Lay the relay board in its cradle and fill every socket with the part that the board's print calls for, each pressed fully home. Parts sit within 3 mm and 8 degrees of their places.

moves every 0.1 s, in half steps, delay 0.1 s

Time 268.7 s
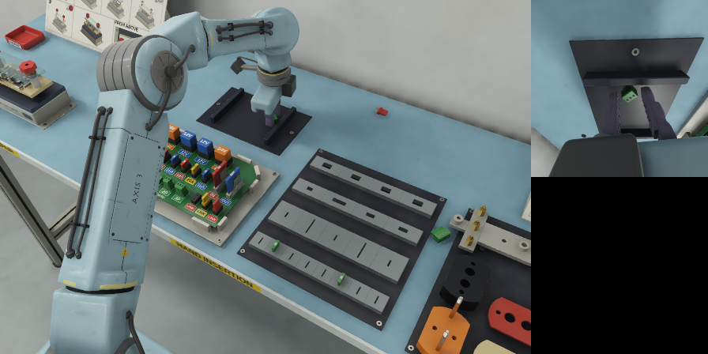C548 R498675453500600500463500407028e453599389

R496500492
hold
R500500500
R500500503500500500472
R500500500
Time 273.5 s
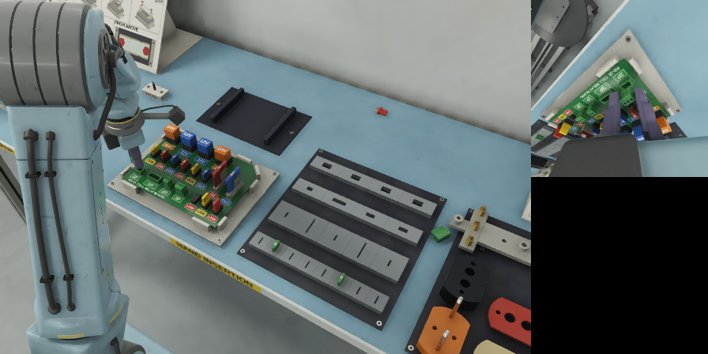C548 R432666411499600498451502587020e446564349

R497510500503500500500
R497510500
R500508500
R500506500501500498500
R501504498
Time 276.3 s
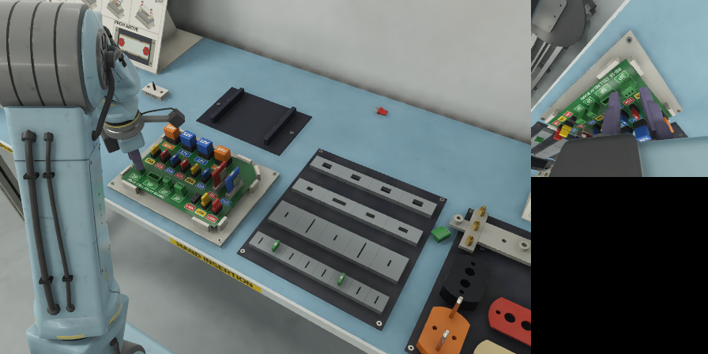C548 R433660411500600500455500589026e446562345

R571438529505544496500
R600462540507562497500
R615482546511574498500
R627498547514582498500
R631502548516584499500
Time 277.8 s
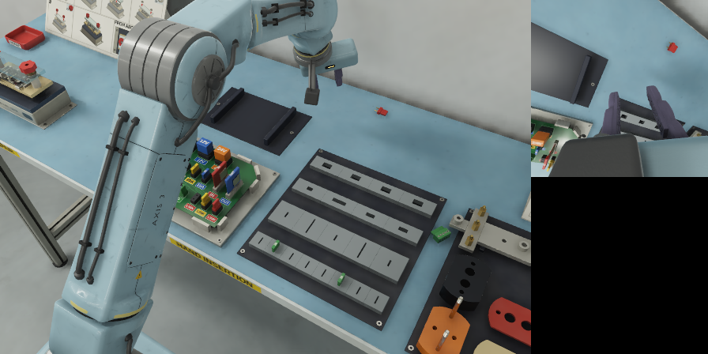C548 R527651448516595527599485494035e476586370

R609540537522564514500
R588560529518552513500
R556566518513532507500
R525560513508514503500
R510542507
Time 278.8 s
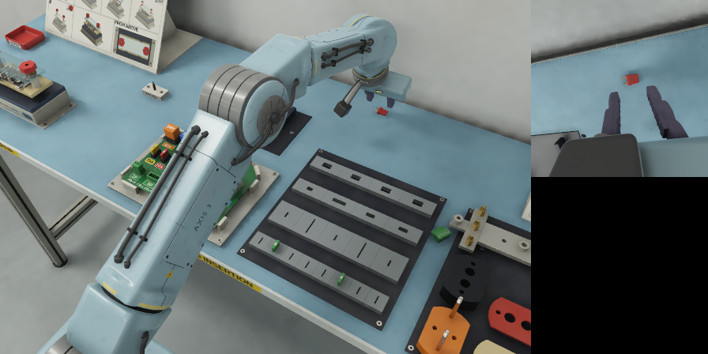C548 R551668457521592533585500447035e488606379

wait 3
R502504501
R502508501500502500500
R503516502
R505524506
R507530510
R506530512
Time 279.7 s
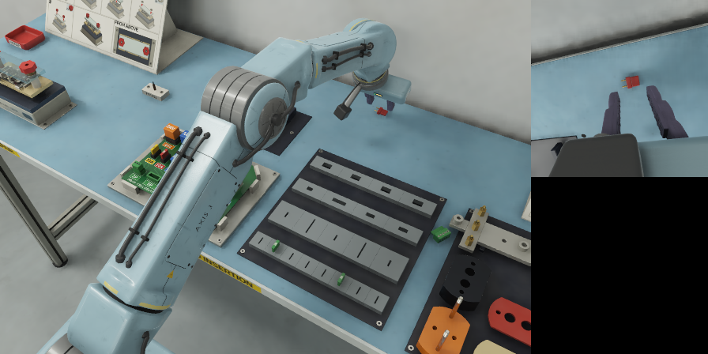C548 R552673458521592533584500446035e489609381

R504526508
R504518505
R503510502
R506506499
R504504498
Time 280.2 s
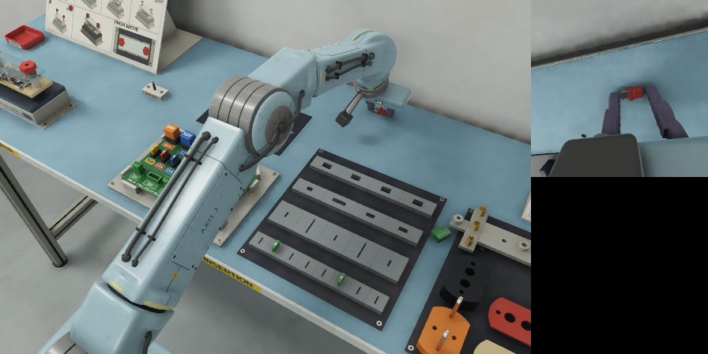C548 R553678459521592533584500447035e490613382

hold
R501504498500502500500
R501504498500502500465
R501504498500500500500
hold
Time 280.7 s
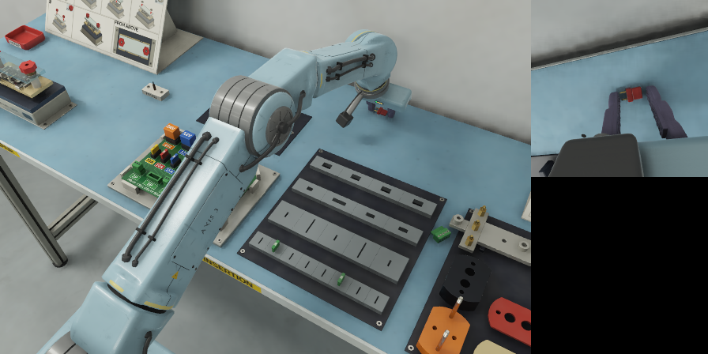C548 R553678459521592534584500446028e490613382

hold
hold
hold
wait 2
R501494498
R500484497
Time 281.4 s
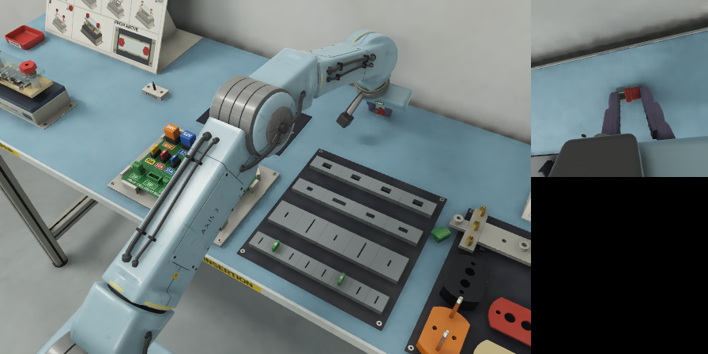C548 R553678459521592534584500446027e491612382

R485470494500502500500
R466466493500506500500
R439476486501510498500
R419494476501514498500
R401502470503516500500e414424490
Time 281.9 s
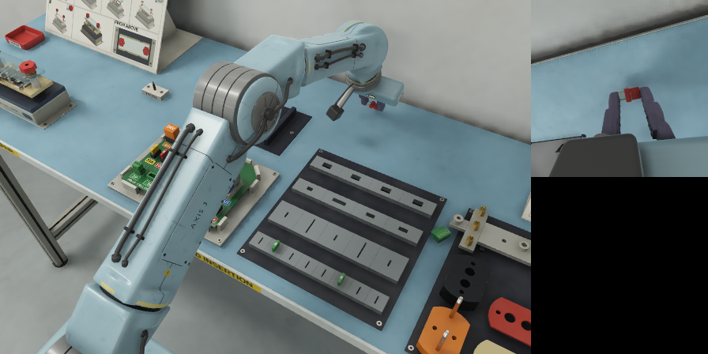C548 R544672456524591533581500442027e480599379

R396506467503518500500
R412512471501514498500
R442518481500510500500
R471522492
R490512497
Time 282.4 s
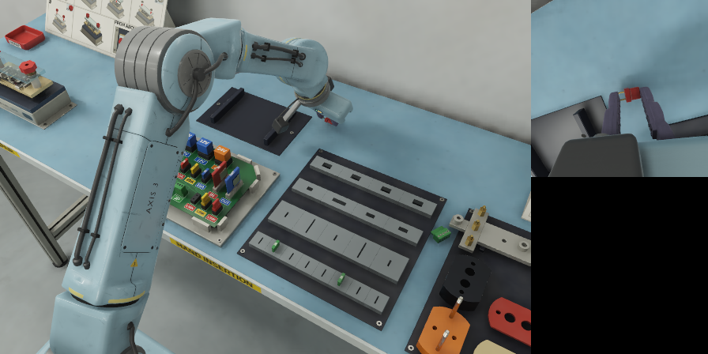C548 R523675449528591532573501432027e464588378

R500508500
R502510501
R500510500
R500510500
hold
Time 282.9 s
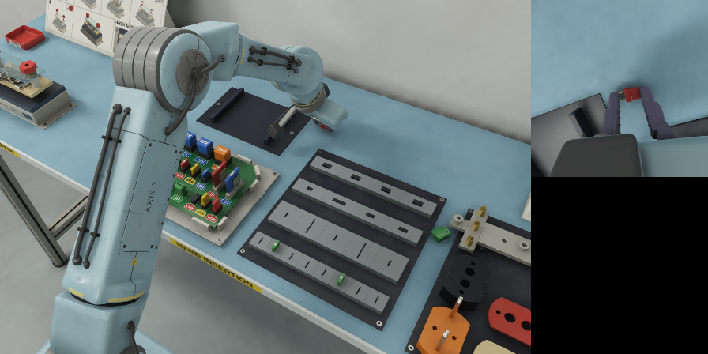C548 R522677449528591532573501432027e464589378

hold
hold
R500502500500500500514
R500500500500500500508
hold
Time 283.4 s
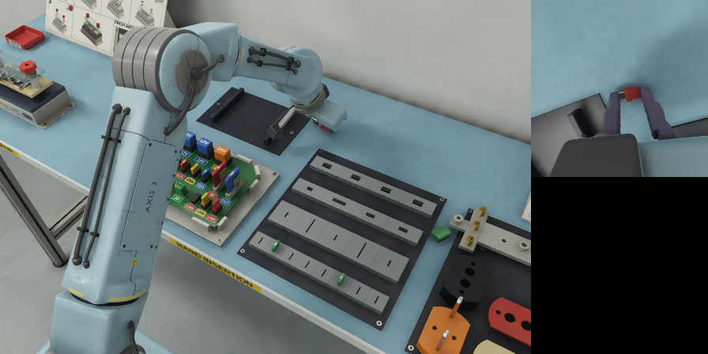C548 R522677449528591531573501432035e464589378

hold
R499500502
R498494503
R496484505
R499472502499492502500
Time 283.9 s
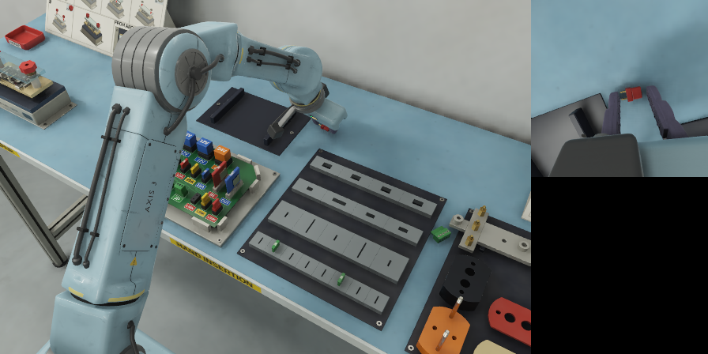C548 R522676450528591531573501432035e463589378

R502466497498480503490
R508476489494462505500
R511488485493442507500
R512492484496430509500
R512492484500422510500
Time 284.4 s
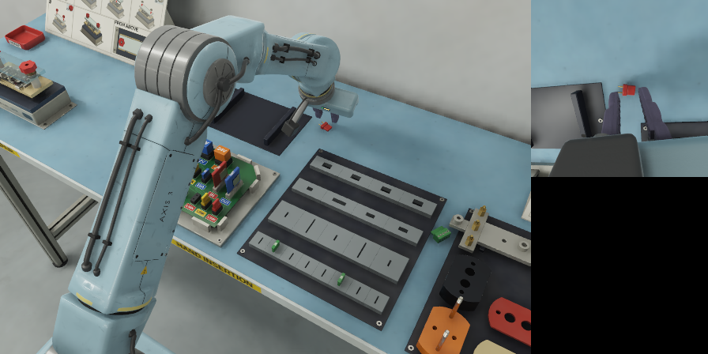C548 R523670447510593535594503467025e477586369

R510492483506420509500
R511492481511422508500
R512492479515420506500
R512492479523420506500
R511490481527422507500
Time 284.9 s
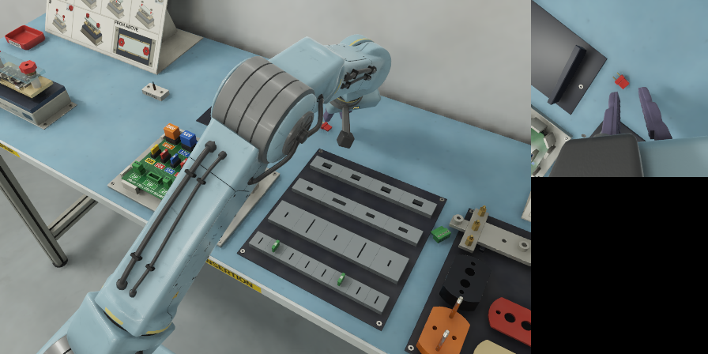C548 R526668442475588539591507541025e499593357

R512490484527434507500
R508496489524452505500
R505498494515472503500
R501498498506486502500
R499500502
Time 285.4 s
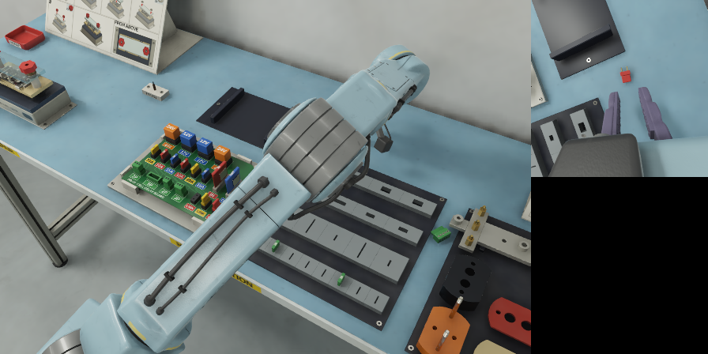C548 R528666439456580540568500574025e510601352

hold
hold
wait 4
R497502500
R496508502
R494518505
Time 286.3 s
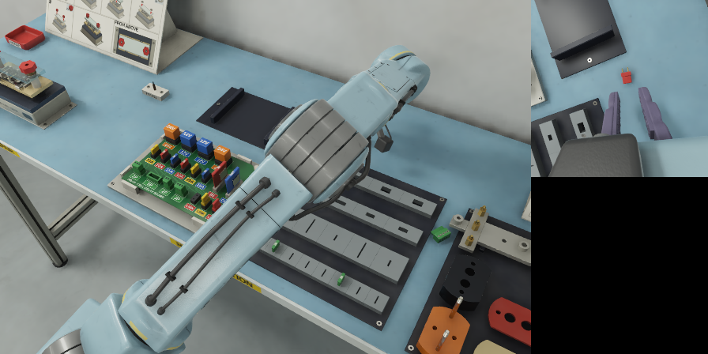C548 R528668440456580540568500573025e510602352

R489528509
R485534511
R483536513
R487530511
R491522509
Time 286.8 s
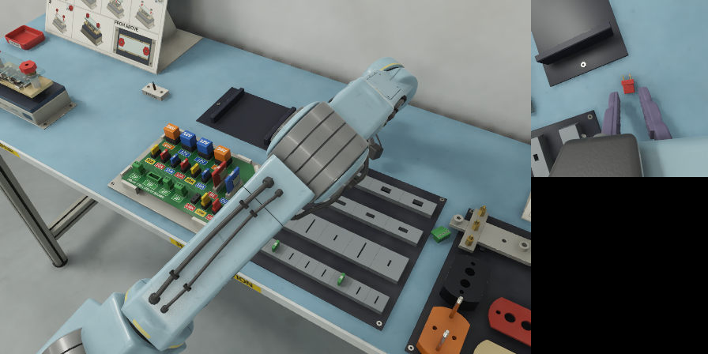C548 R524676442456580540568500574025e511605355

R499512509
R504506508
R505502506
hold
hold
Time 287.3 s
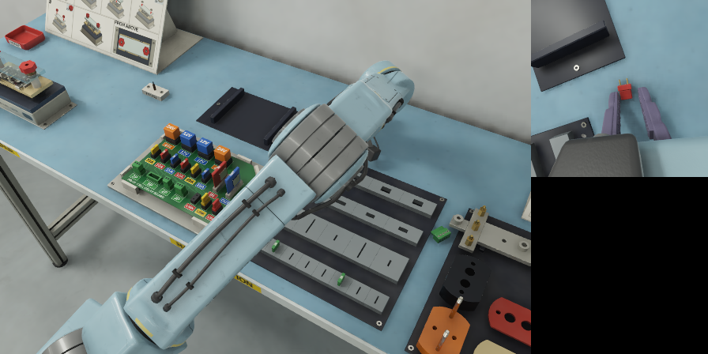C548 R525677444456580540568500573024e511607356

R500502500500500500476
hold
hold
hold
hold
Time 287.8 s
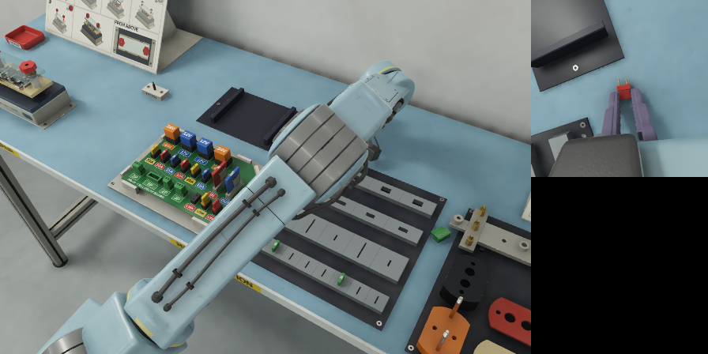C548 R525677444456580540568500573015e511607356

hold
R498502499500500500500
hold
hold
hold
R500490500
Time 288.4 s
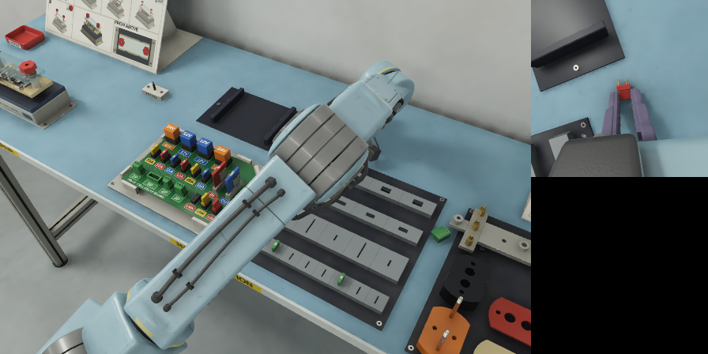C548 R525677444456580540568500573015e511607356

R499472502
R496430499500500497500
R486398492496500492500
R463390473485498479500
R440406454475498467500
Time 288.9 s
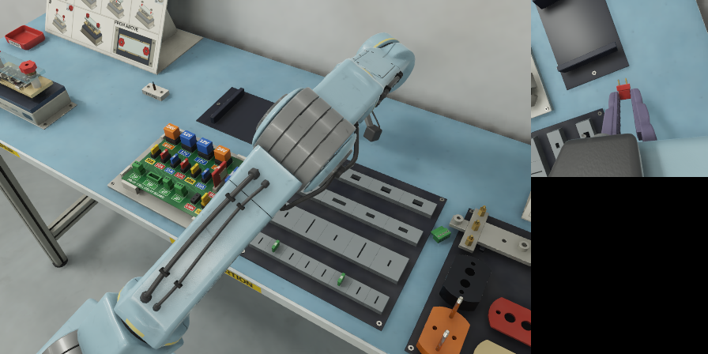C548 R521658441462585536568499574015e502594353

R416440435465496453500
R402474420458494442500
R398492419454494437500
R400498423453494439500
R399498425453494442500
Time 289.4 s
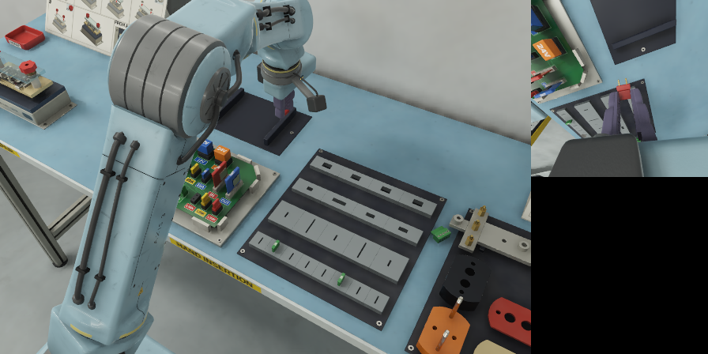C548 R496650422510600501562493578015e467569349

R398498419452496441500
R399496417452496441500
R394496418450496439500
R399506425451496442500
R408528436455496450500
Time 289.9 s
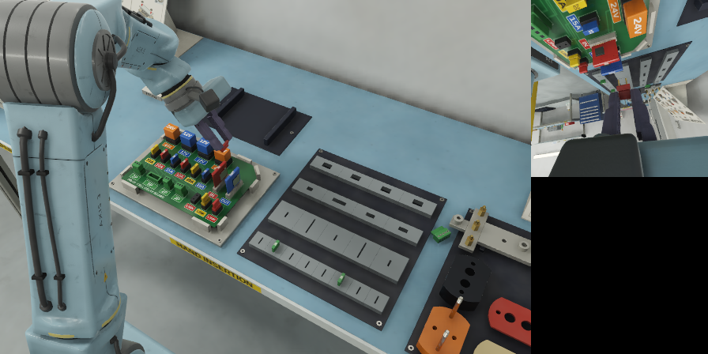C548 R469649400559572464556496583015e443565352

R430548454465498463500
R458560470478500476500e479540566
R481556482488500489500
R496538492
R498520499
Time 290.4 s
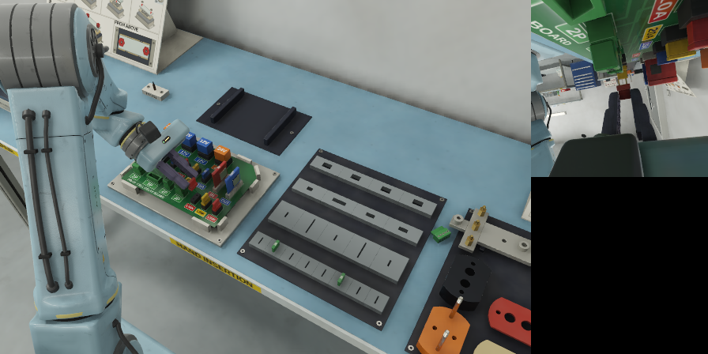C548 R458662392572551453555500584015e437573366

R500508500500500500500
R500502500
R500500500
hold
hold
hold
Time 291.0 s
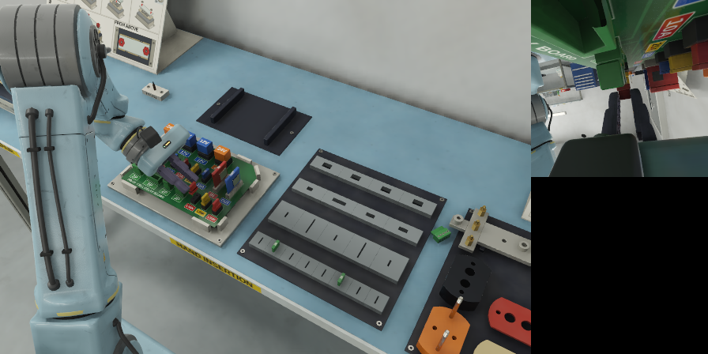C548 R459663392572551453555500584015e437574366

R502502501
R502506501
R502510501498502499500
R500510500
R500508500
R500506500
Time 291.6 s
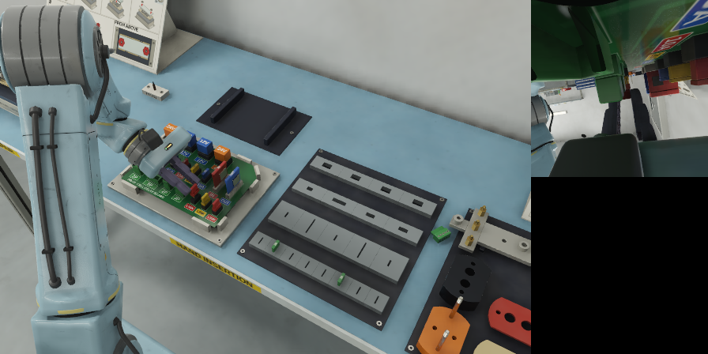C548 R459665393572551452555500583015e437575368

R499506502
R499504502
R499504502
R499506502
R500510500
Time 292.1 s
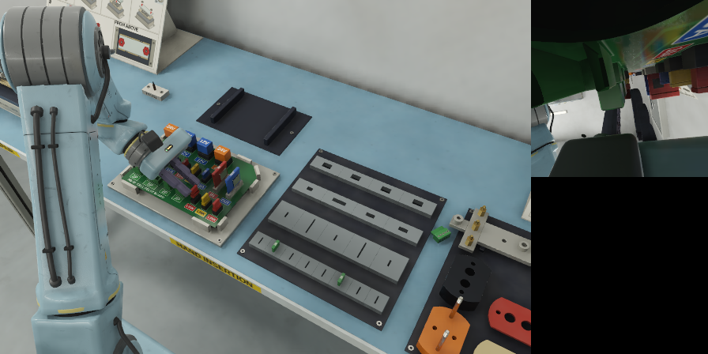C548 R459666393572550452556500583015e437576369

R502512501
R502512501
R503512500
hold
R500500500500500500500
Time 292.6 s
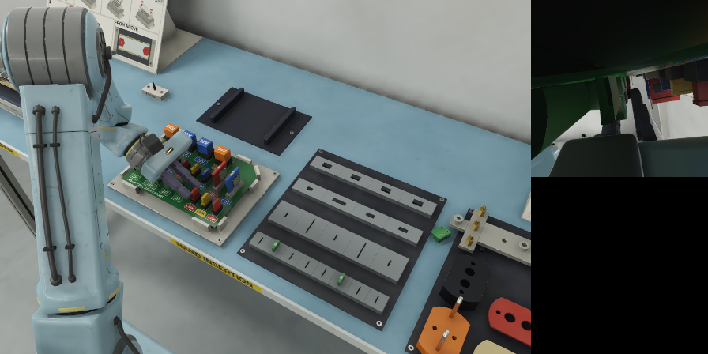C548 R459667393572550452556500583015e437577370

hold
hold
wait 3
R502500501500500500514
R502500501502498501506
hold
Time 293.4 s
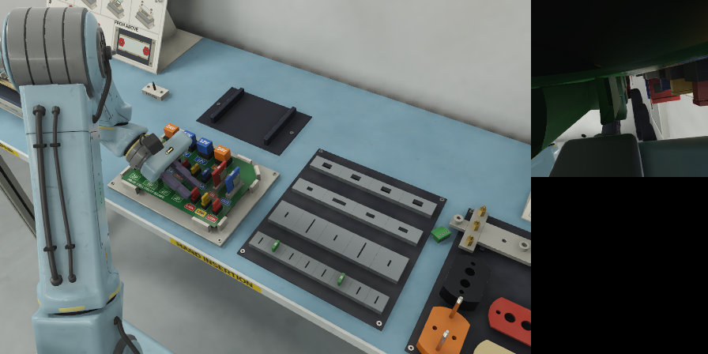C548 R459667393572551452555500583021e437576370

hold
R500500500
R501492498500500500500
R500480497
R505456496503502500500
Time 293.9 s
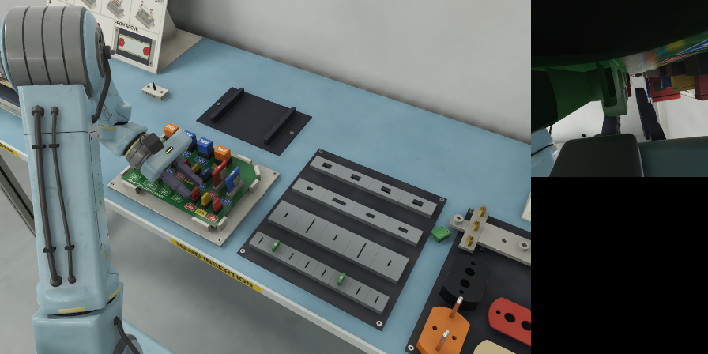C548 R459665392572551453555500583021e437575368

R512432497507504497508
R535430493520510497500
R560446489535518496500
R593470483554528494500
R616490480565536492500
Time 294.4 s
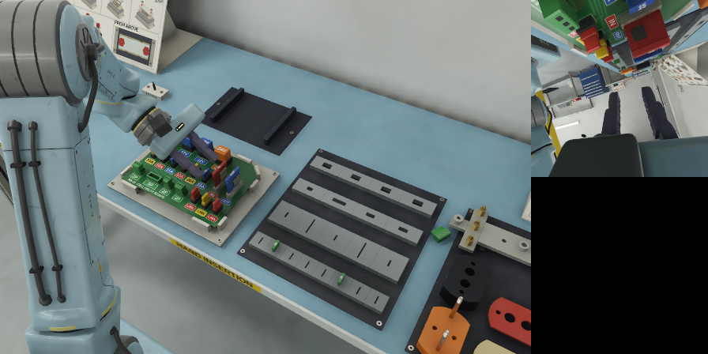C548 R472651390568561458565477572029e442565351

R630496478571544494500
R630496478570548496500
R630498478567552499500
R632502477566554504500
R635504474565556505500
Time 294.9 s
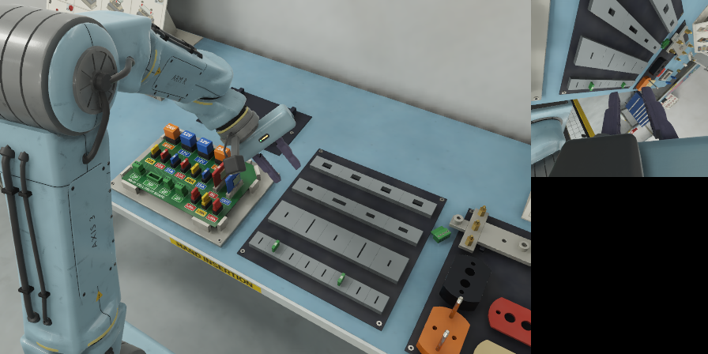C548 R507650384553581475585448510029e452560337

R635506474561558507500
R636506475559562510500
R635506477557562514500
R635510477554564517500
R634516478549564521500
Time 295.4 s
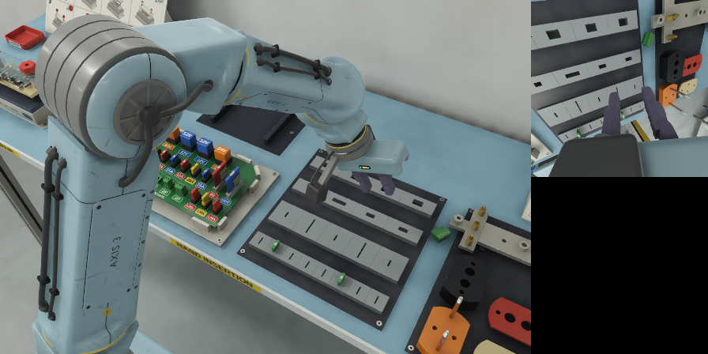C548 R543652377535594498573471438029e470564334

R612532482542556520500
R585548488534546517500
R554558494521530512500
R531564498510516507500
R510548503
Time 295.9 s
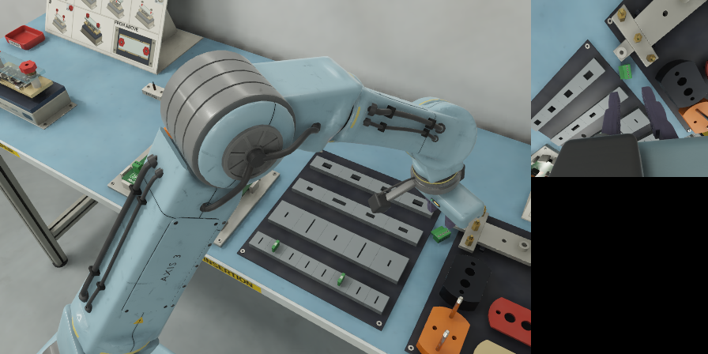C548 R564664374523597512547499412029e490574335

R503526502502500501500
R499510502
R500504500
hold
hold
hold
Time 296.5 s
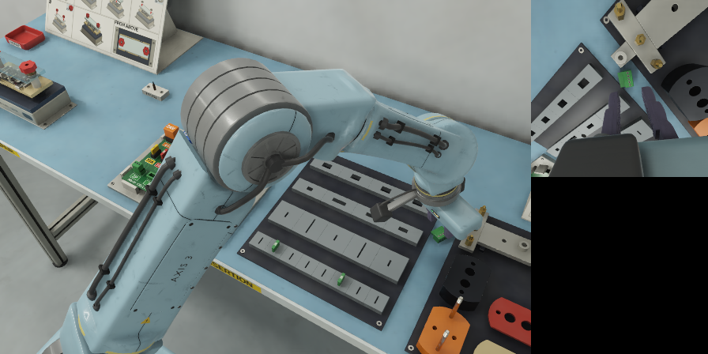C548 R564668375523597512547500412029e492575335

R502502501
R502506504500498500500
R504514505
R504522505500498500500
R506530505
R508532506
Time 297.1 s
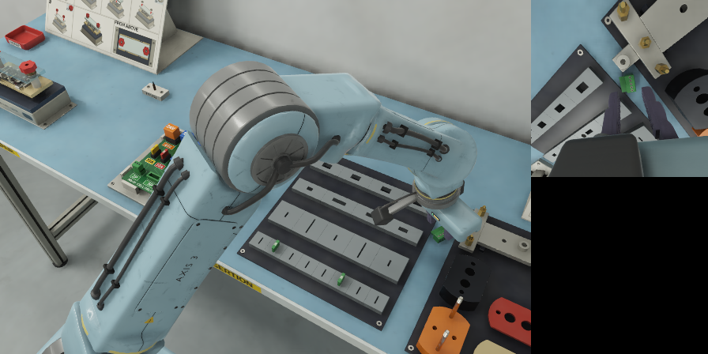C548 R566674376522597513548500412029e494578337

R506526505
R503516502
R502510497
R505504494
hold
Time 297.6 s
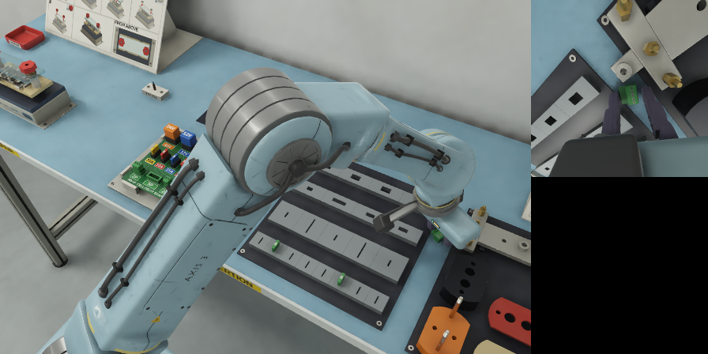C548 R567677376522597513548500412029e497580337

hold
R499500502500500500471
hold
hold
hold
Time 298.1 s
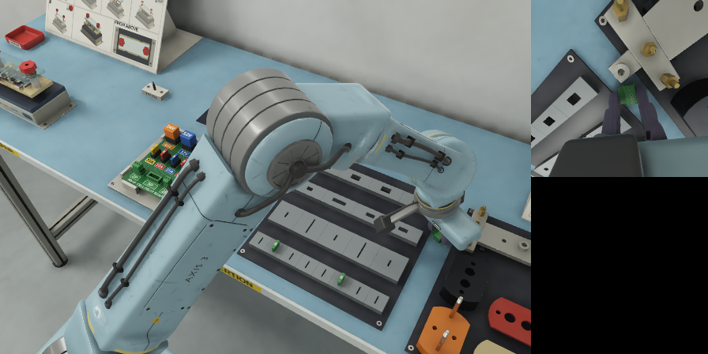C548 R567677376522597513548500412021e497580337

hold
hold
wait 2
R500490500
R500474500
R500446500
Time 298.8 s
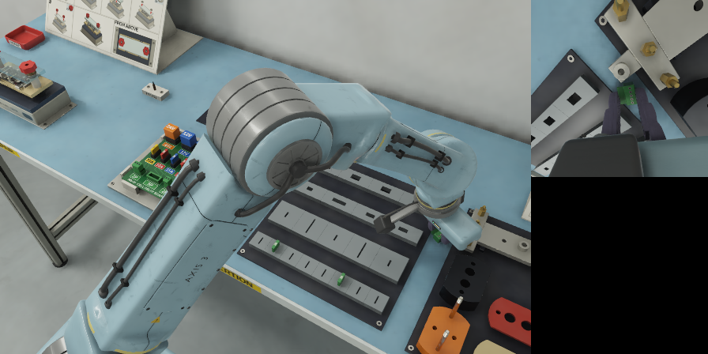C548 R567674376522597513548500412021e496579337

R498430503
R492438519500498500500
R484462543500496500500
R473482579499492502500
R460494610499490502500e493514547
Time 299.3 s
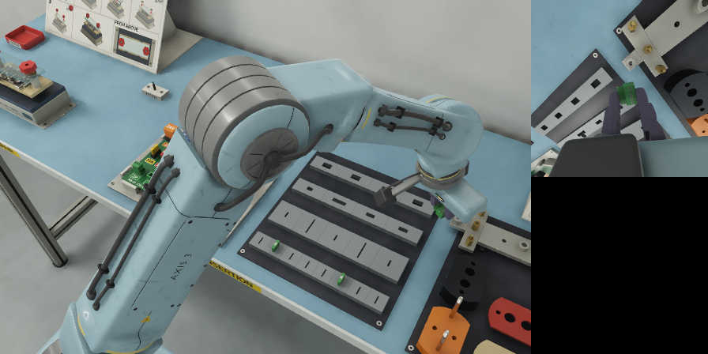C548 R564661382522597513550500413021e490576339

R455502628499490502500
R455506630499490502500
R458520623499490502500
R466536601500492500500
R478548568500494500500
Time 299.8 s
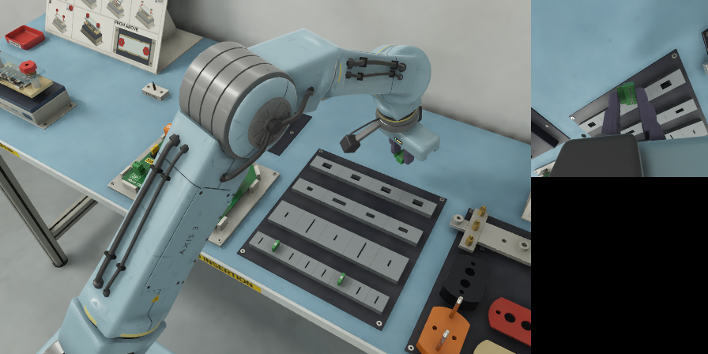C548 R553664415519597513558500418021e489584356

R486554539
R494542515
R496526505
R500514500
R501512498
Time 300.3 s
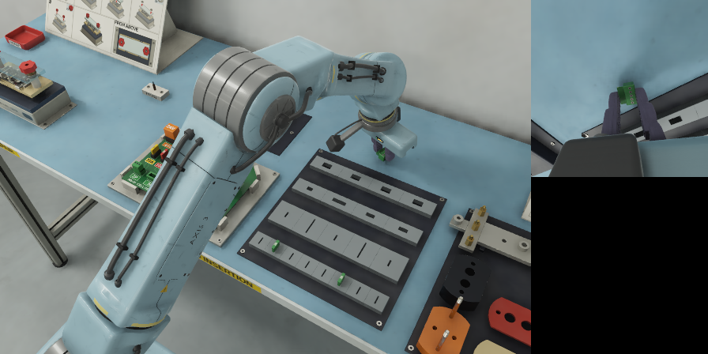C548 R550675423519597514559500419021e491589362

R501510498
R501508498
R500506500
R500502500
hold
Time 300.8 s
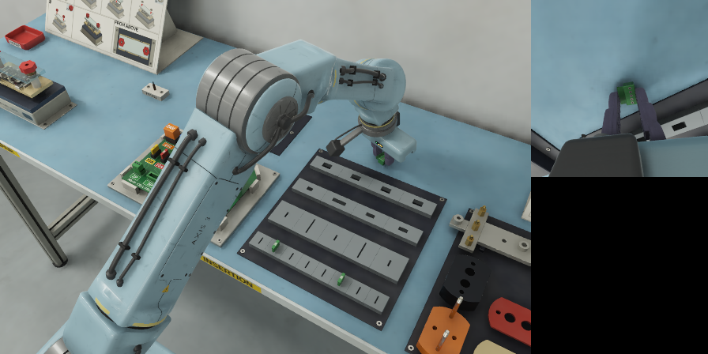C548 R550677423519597514559500419021e491590362

hold
hold
R500502500
R500504500
R500506500
R500500500
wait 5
R500500500500500500515
R500500500500500500508
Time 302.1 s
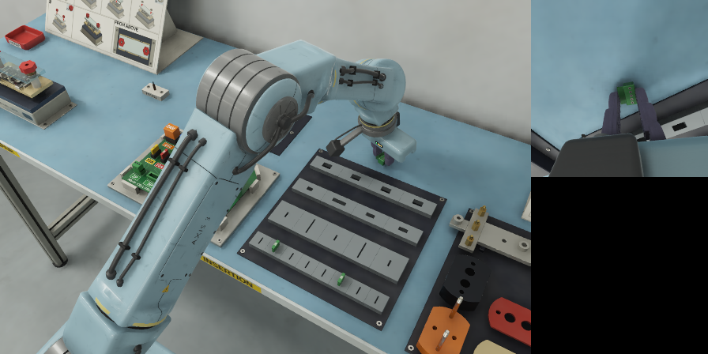C548 R550677423519597514559500419021e491590362

hold
hold
R500498500
R499490502
R499476502502502501500
R500456500504506505500
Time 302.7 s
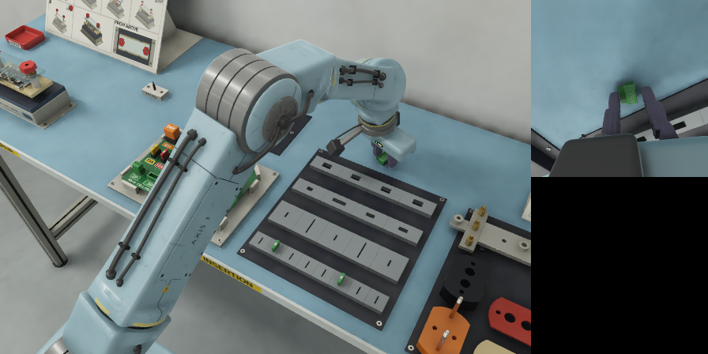C548 R550675423519597514559500419029e491589361

R504450498511518513505
R511464495521536525500
R517486493528552543500
R521496491532566555500
R520500490529572565500
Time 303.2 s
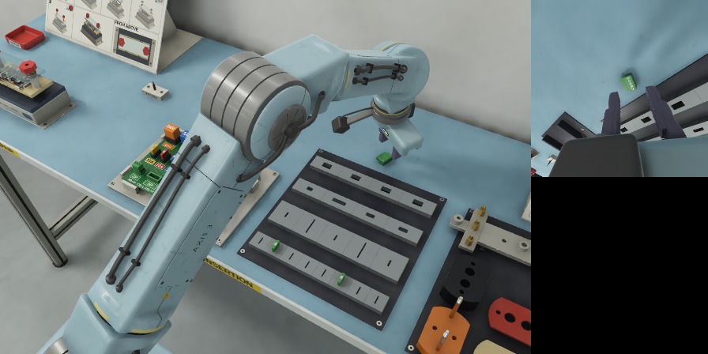C548 R553667421498596530520529407034e498590354

R519500487526574573500
R522500486520572578500
R521498488514568584500
R521498488509560583500
R522504486505550578500
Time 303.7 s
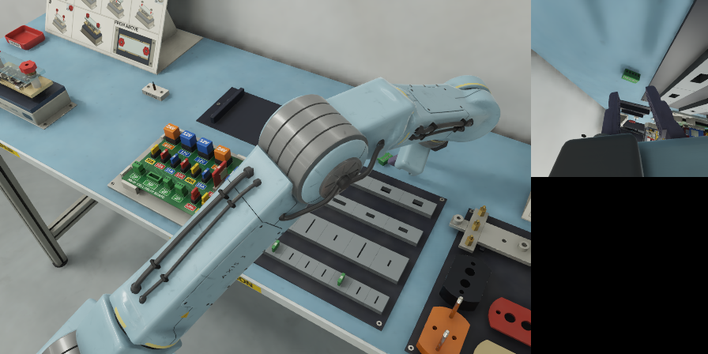C548 R558666418466577554445530422034e513601347

R518510488502538566500
R510520493500524544500
R504524495500512524500
R502518497
R501510498500500503500
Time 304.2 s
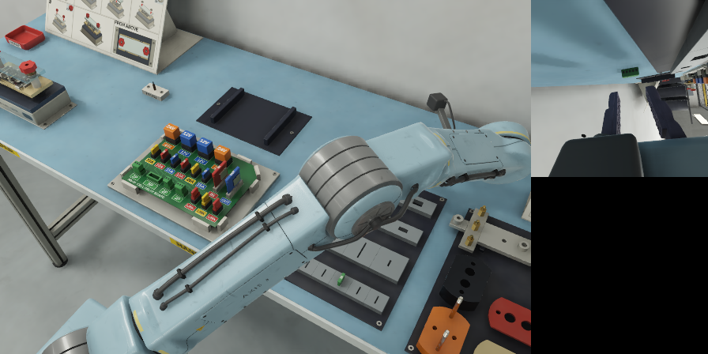C548 R561670416452559565420500440034e520611344

R500504500
hold
hold
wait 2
R497502500
R493504503500502500500
